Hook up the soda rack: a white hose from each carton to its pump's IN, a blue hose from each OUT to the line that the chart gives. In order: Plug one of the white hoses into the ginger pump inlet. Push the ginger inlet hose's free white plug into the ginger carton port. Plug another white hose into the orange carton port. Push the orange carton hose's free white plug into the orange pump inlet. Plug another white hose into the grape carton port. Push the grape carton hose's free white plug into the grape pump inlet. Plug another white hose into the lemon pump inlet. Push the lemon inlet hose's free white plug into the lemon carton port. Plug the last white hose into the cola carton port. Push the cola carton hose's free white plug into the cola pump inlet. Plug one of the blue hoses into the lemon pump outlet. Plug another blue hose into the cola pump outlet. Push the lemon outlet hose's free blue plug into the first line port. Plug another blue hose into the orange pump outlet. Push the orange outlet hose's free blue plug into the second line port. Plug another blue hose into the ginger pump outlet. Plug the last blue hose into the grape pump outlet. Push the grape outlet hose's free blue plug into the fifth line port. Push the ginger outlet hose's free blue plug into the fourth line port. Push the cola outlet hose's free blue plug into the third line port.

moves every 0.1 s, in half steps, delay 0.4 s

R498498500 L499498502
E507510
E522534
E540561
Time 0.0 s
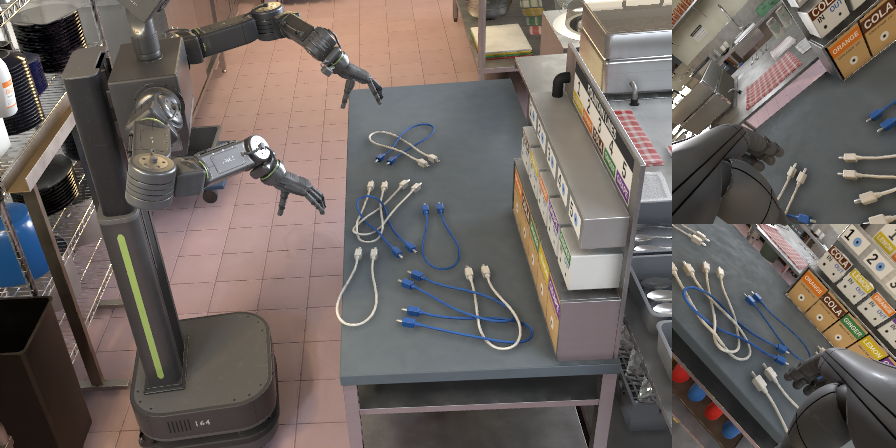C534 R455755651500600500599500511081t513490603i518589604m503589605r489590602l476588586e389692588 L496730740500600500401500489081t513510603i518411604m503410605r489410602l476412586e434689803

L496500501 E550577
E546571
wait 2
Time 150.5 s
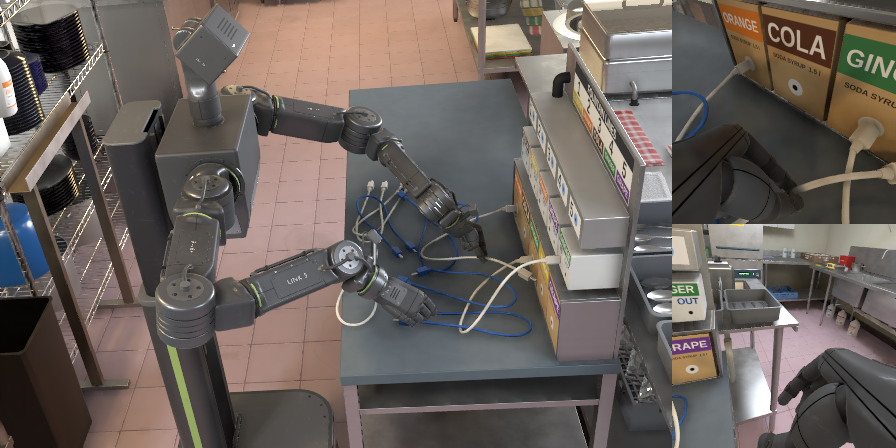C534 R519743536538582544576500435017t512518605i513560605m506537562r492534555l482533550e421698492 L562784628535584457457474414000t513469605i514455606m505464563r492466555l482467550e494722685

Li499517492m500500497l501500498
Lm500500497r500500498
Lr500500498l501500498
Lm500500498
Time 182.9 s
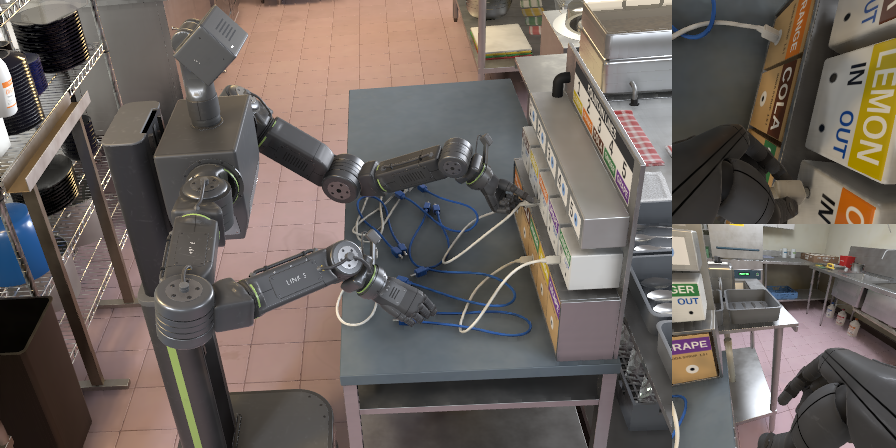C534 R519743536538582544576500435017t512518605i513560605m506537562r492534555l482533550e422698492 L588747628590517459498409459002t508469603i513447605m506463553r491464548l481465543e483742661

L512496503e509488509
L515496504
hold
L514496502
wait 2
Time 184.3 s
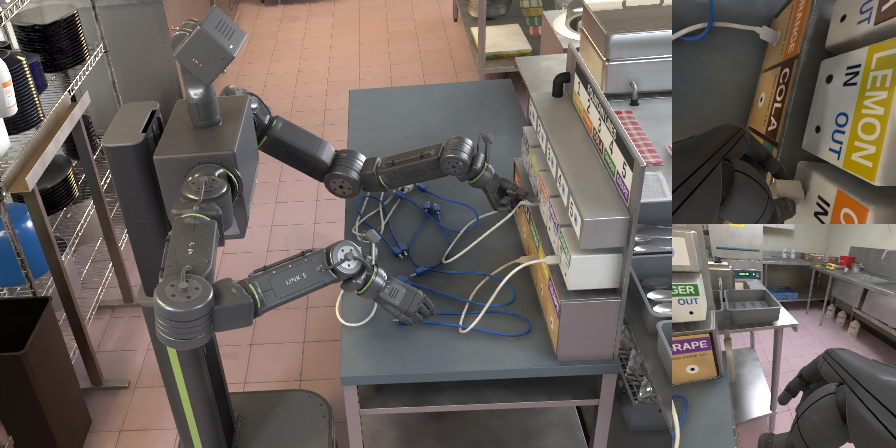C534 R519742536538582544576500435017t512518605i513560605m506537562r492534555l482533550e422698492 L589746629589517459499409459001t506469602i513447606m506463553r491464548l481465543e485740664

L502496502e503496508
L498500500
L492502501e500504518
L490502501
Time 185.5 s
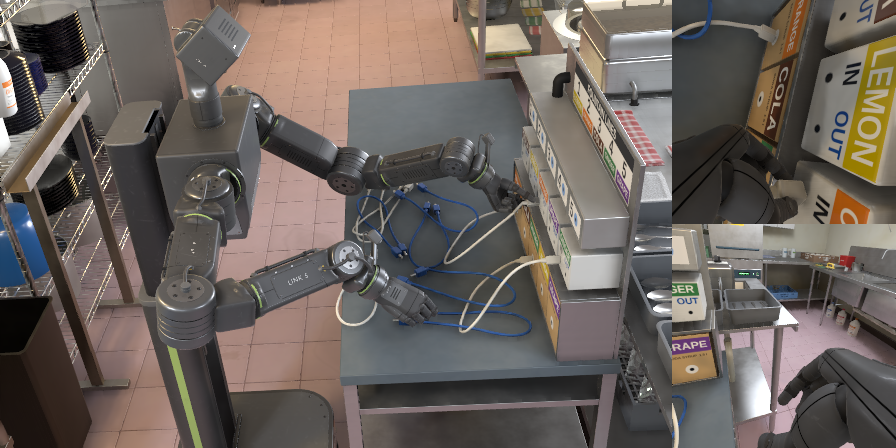C534 R519743536538582544576500435017t512518605i513560605m506537562r492534555l482533550e421698492 L589746628589517459498409459002t508469603i513447605m506463553r491464548l482465543e485740667

L496498502
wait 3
Lt510464479i508540475m500499500r500500499
Lt510468482i508538477m500500501r501500500
Lt507484494i504522491m500501505r500501503l501501502
Lt505503501i500502499m500500505r500503505l501501505
Lt505508501i500495500m500500505r500501504l500501506
Lt506509501i500494500r500501504l500501505
Li500495500r500500503
Lt501503500i500498500m499500502r500500504l500500503
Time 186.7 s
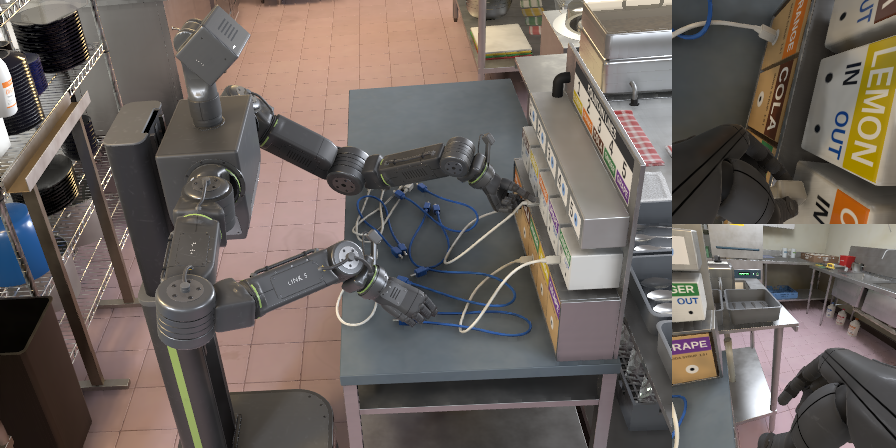C534 R519743536538582544576500435017t512518605i513560605m506537562r492534555l482533550e421698492 L589747628589517459498409459003t508471603i513448605m506463554r492464548l482466544e485740667

Lt499500500r500500504
L489498511m500500502r500500504
L475492525t499501500r500499504l500500499
L456486541504502500500t500502500i500499500m500500501
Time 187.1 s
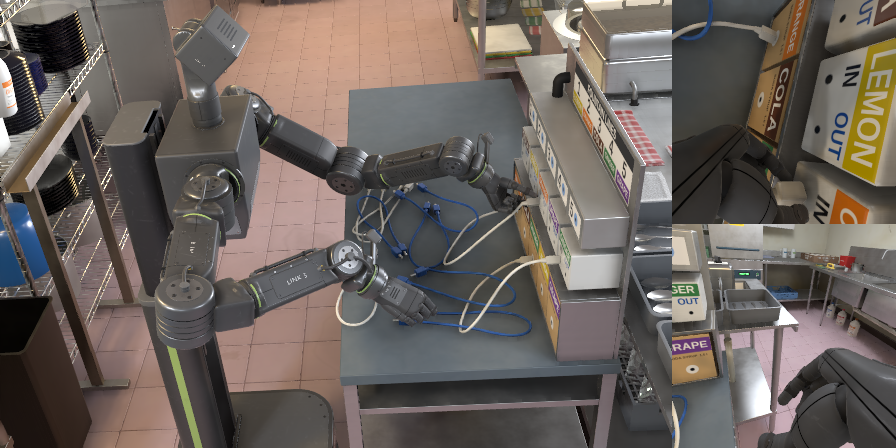C534 R519743536538582544576500435017t512518605i513560605m506537562r492534555l482533550e421698492 L589746629589517459498409459014t513479604i513442605m506463559r492467553l482467550e485740667

L446480553508508497500m500500501r500499500
L440476557516514496500i500499500
L438476557522518496500r500500498e478524573
L442474553528522495500r500500498e490496608
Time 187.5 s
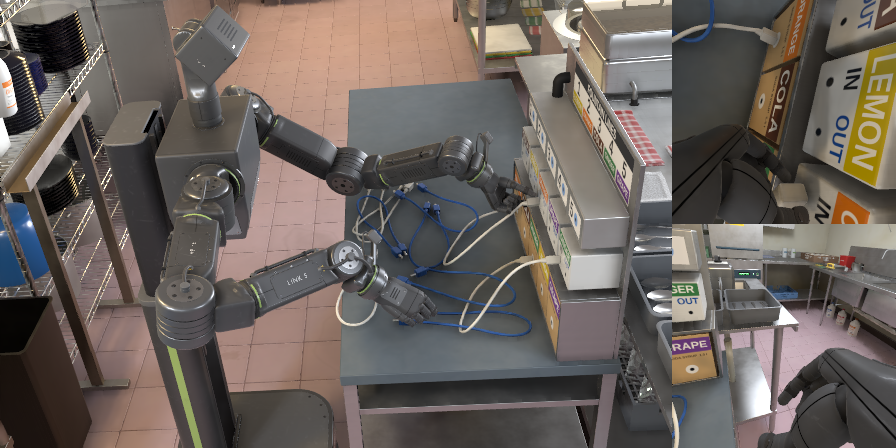C534 R519743536538582544576500435017t512518605i513560605m506537562r492534555l482533550e421698492 L588746630589517459498409459015t513480604i513441605m505463561r492467558l482467551e485741668

L443478549530524497500e499468633
L445484547532526496500e502452639
L443492549534526498500e495452627
L443492549534528498500e487454614
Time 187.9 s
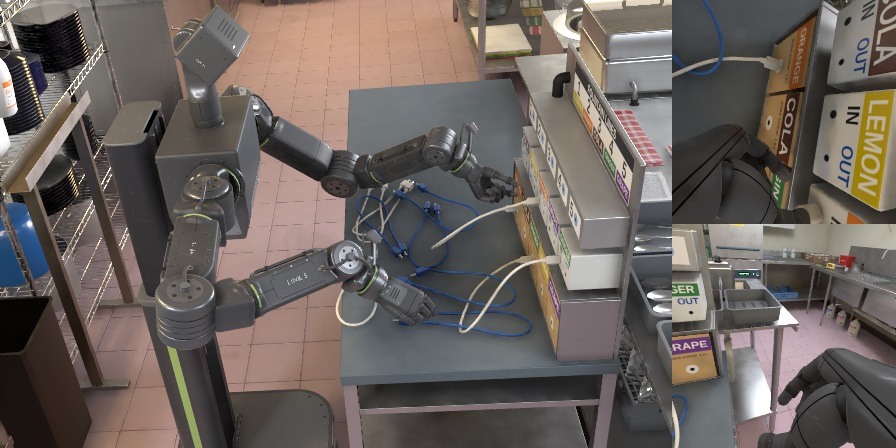C534 R519743536538582544576500435017t512518605i513560605m506537562r492534555l482533550e421698492 L579743638587518455494412453017t513481604i513440605m505463562r492466557l482467550e480747677

L443488549534528498500e482454603
L444486553534528496500
L442488559534528496500
L439490565534528496500e456466588
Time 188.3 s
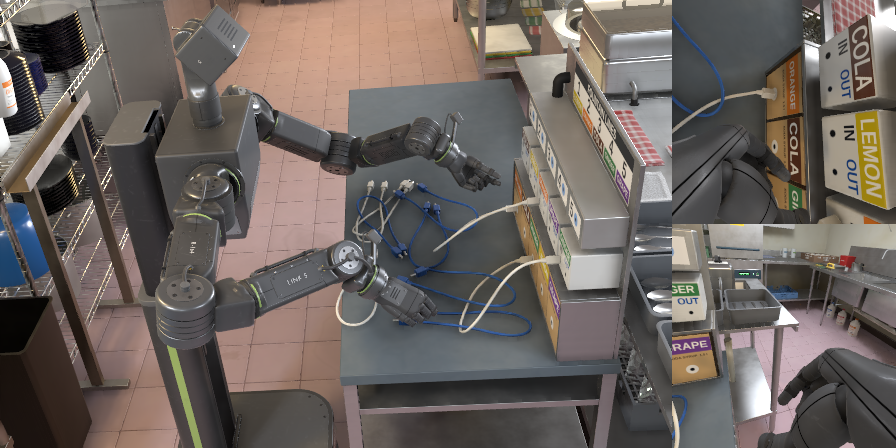C534 R519743536538582544576500435017t512518605i513560605m506537562r492534555l482533550e421698492 L570740645582524448485421440017t513481604i513440605m505463562r492466556l482467550e480742697

L436492570534528496500
L436492576534528496500
L437492580534528496500
L437494582534528498500
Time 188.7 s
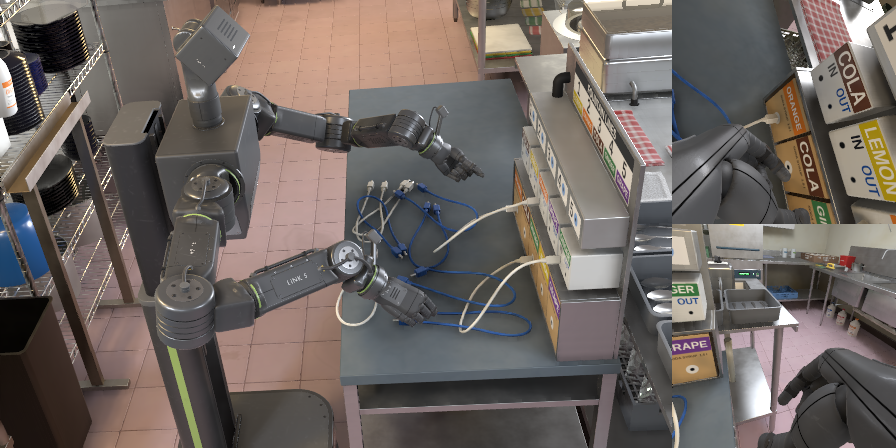C534 R519743536538582544576500435017t512518605i513560605m506537562r492534555l482533550e421698492 L560739654573534441473435429017t513481604i513440605m505463562r492466556l482467550e474735716

L437494582534528496500
L435496580534528496500
L434494576534528496500
L434496576534528496500
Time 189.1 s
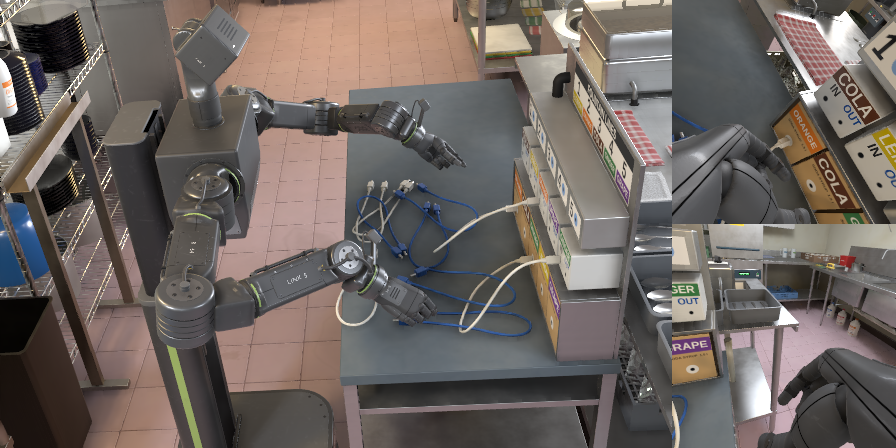C534 R519743536538582544576500435017t512518605i513560605m506537562r492534555l482533550e421698492 L550738665565544438461450423017t513481604i513440605m505463562r492466556l482467550e464729730

L434498578534528496500
L436500578534526496500
L436502578534526496500
L437502580534526498500
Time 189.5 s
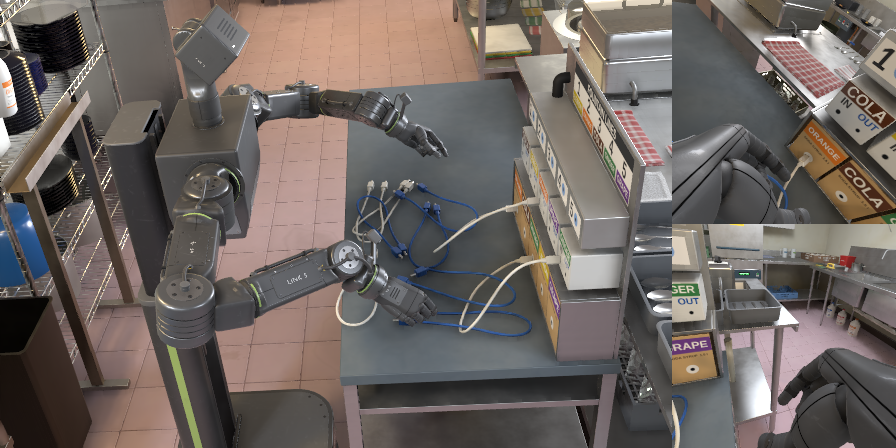C534 R519743536538582544576500435017t512518605i513560605m506537562r492534555l482533550e421698492 L541738676558553438450463422017t513481604i513440605m505463562r492466556l482467550e454722739

L435502584534528498500
L437498582532526496500
L440496575528524497500e415392498
L449496562524520497500
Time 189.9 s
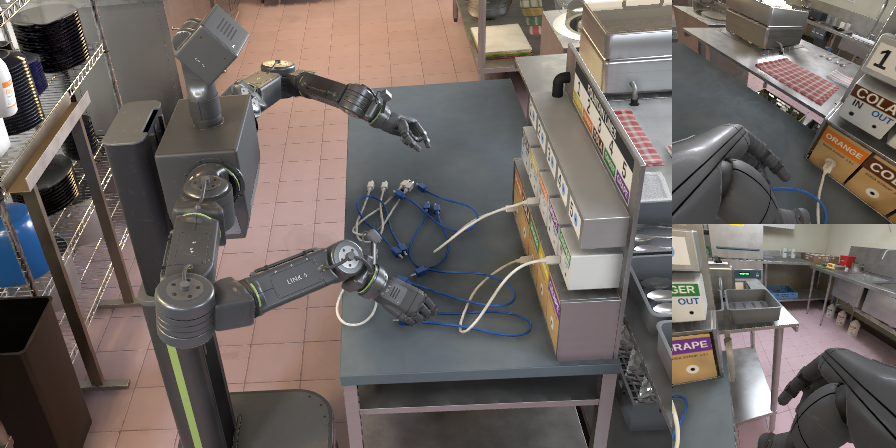C534 R519743536538582544576500435017t512518605i513560605m506537562r492534555l482533550e421698492 L531738689551563441438479425017t513481604i513440605m505463562r492466556l482467550e439709748

L459496549518516498500
L474498533512510499500
L484498518
hold
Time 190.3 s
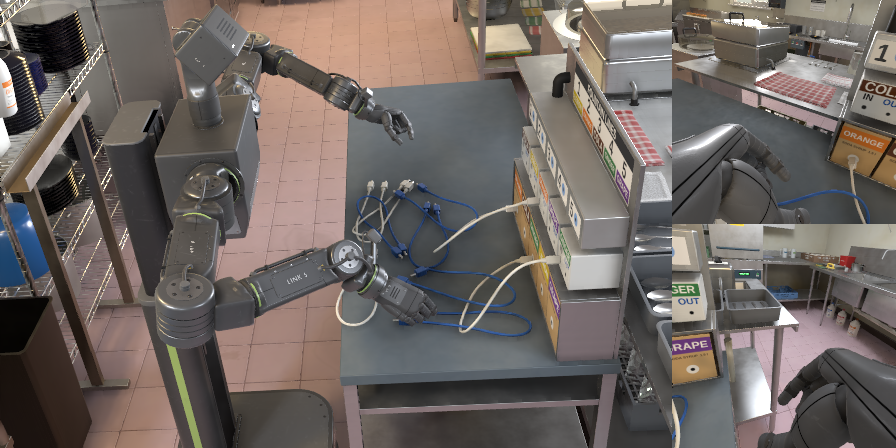C534 R519743536538582544576500435017t512518605i513560605m506537562r492534555l482533550e421698492 L521739702544572446427494432017t513481604i513440605m505463562r492466556l482467550e424690750

hold
hold
B500502500
B500510500
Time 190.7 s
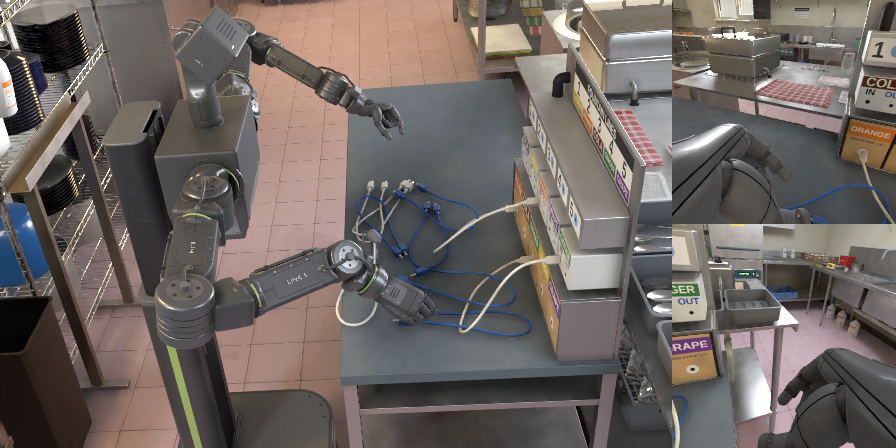C534 R519743536538582544576500435017t512518605i513560605m506537562r492534555l482533550e422698492 L516739708541576449422500437017t513481604i513440605m505463562r492466556l482467550e417682749

B500525500
L499502508500500500500 B500539500
B500547500
B501547500
